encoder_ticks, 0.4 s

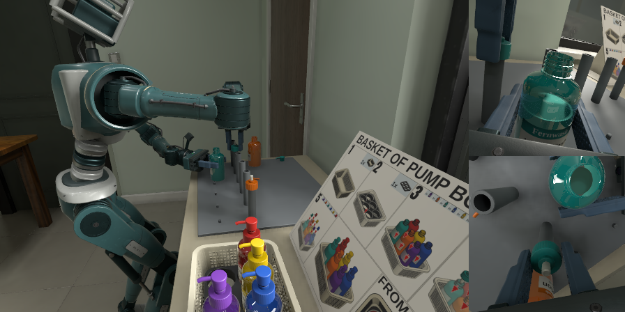R joints 81 54 -82 114 -94 93 -154, 416 -221 935, 0 0 -100, -54 84 0, 34. L joints 40 8 -95 100 -52 -36 -89, 339 -227 895, 52 -86 0, -86 -52 0, 52. Torso joints 380. Base. Camera -114 -1010 1241, 52 78 -34, 82 -57 -4
2971,2665,1120,3344,978,3109,301,34,2501,2135,971,3191,1459,1634,1036,52,380,0,0,2048

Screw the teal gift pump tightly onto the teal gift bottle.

2977,2664,1124,3343,983,3115,302,27,2501,2135,971,3191,1459,1634,1036,42,380,0,0,2048
